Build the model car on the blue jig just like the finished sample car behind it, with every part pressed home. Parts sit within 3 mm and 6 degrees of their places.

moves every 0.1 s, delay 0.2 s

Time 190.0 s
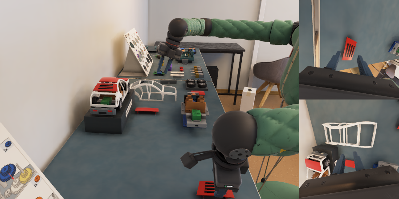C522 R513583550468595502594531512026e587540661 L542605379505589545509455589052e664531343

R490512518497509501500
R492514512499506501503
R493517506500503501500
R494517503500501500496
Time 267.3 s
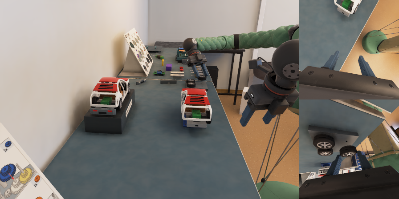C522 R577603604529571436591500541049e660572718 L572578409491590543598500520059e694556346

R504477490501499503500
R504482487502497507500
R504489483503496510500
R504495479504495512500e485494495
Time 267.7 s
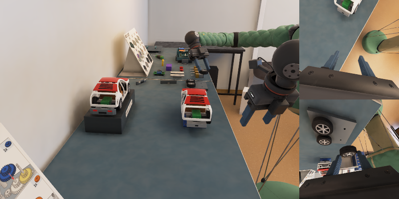C522 R578593600527573437591503542049e658569718 L572578409491590543598500520059e694556346

R503497476505494514500
R504497474505494515500
R504497474505494516500
R504497474506494516500
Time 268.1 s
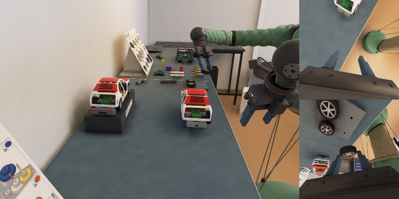C522 R579591590518581444585516550049e652566716 L572578409491590543598500520059e694556346

R503496473506494516500
R503496473506493515500
R504496474507492514500e470490485
R504496474508492514500
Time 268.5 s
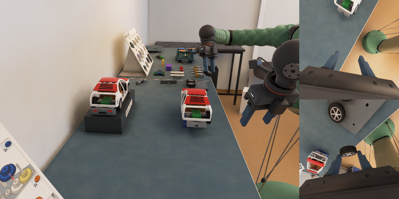C522 R581590579502588452574531560049e643564712 L572578409491590543598500520059e694556346

R504496474509493514500
R504496474509493514500
R504495473508492514500
R503497474508493514500
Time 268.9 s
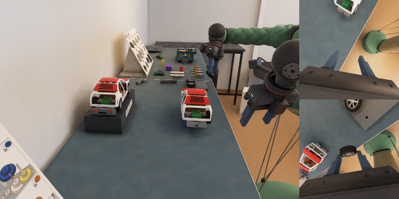C522 R582589567489592463560536572049e631560706 L572578409491590543598500520059e694557346

R502499473509493514500
R501502473510493513500
R500504473510494513500
R499506473511494513500
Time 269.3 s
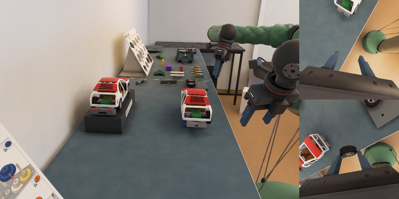C522 R582589555473592473543537582049e616555695 L572578409491590543598500520059e694557346

R499508473511494513500
R498509472511495513500
R498509472511495513500
R498509472512495512500
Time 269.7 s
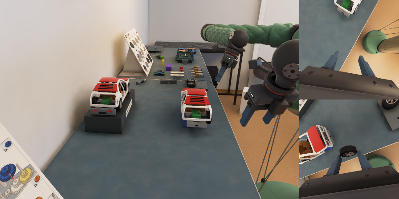C522 R581593543457589485529529591049e600551679 L572578409491590543598500520059e694556346

R498509472512495512500
R498508472513495512500
R499508473513496511500e473480442
R499508476511496510500e479470445
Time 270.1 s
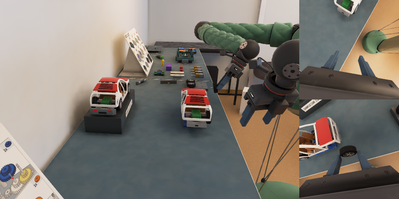C522 R580597530442582496518517597049e585545657 L572578409491590543598500520059e694556346

R499507480509497508500e484465452
R497505486507498506500
R494505490504498503500
R492506493502499501500
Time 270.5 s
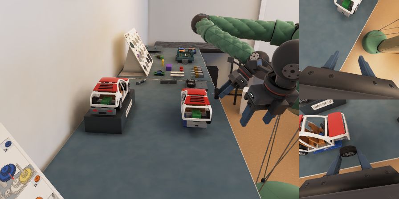C522 R578601520431573506511503599049e576533634 L572577408491590543598500520059e694556346

R489506494501500501500
R488506495
R488506496
R490503498
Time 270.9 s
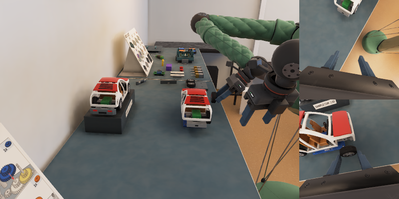C522 R574604517430571508510500599049e574532628 L572578409491590543598500520059e694556346

R492501500
R493499501
R494499501
R497499501
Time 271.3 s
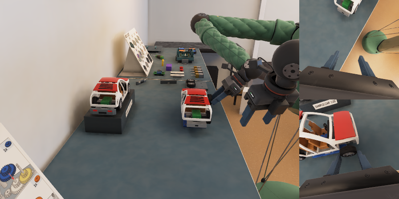C522 R569606516430571507510500599049e574532628 L572578409491590543598500520059e694556346

hold
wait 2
R501498501
R500498501
R499498501
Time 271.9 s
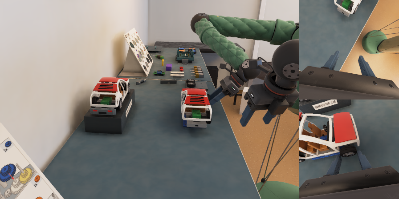C522 R568606516430571507510500599049e575532629 L572578409491590543598500520059e694556346

R499498501
R499498501
R499499501
R498499501
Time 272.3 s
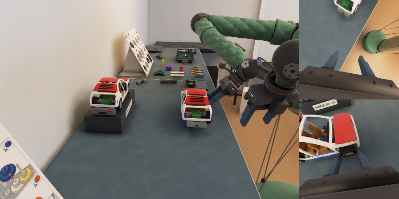C522 R567606516430571507510500599049e575532629 L572578409491590543598500520059e694556346

R498499501
R498498501
R499498500
R500498500
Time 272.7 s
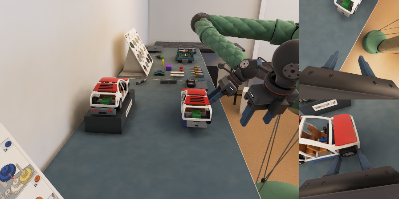C522 R566606516430571507510500599049e575532629 L572578409491590543598500520059e694556346

hold
hold
R501498500500500500514
R501498500500500500506
R501499500
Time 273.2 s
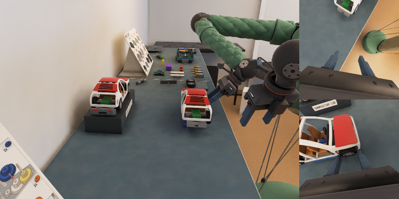C522 R565606516430571508511500599049e575532629 L572578409491590543598500520059e694556346

R500500497500499501500
hold
R501499500
hold
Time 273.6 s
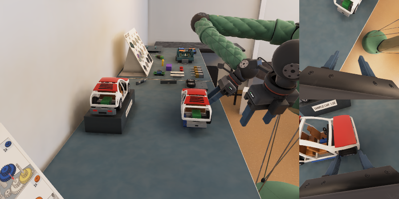C522 R565606517430571508511499599054e575531629 L572578408491590543598500520059e694556346

hold
hold
R503499499
R506500498
R508501498
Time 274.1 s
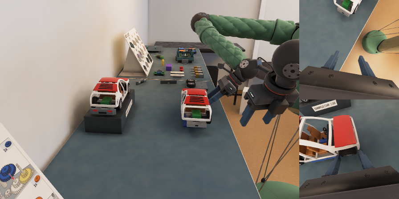C522 R565606517430571508511499599054e575531629 L572578409491590543598500520059e694556346

R508501500500500500487
R506501501
R503501501
hold
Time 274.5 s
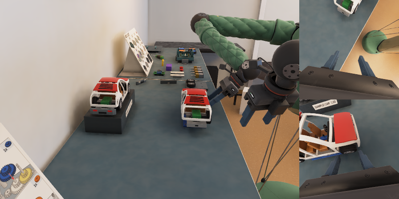C522 R567607516430571508511499599051e574532628 L572578408491590543598500520059e694556346

hold
R502499501500500500488
hold
hold
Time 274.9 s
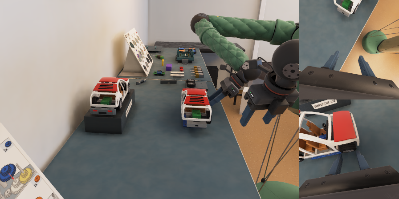C522 R568607516430571508511499599042e574532628 L572578409491590543598500520059e694556346

R500498500
R499498500
R499499501
R499499501
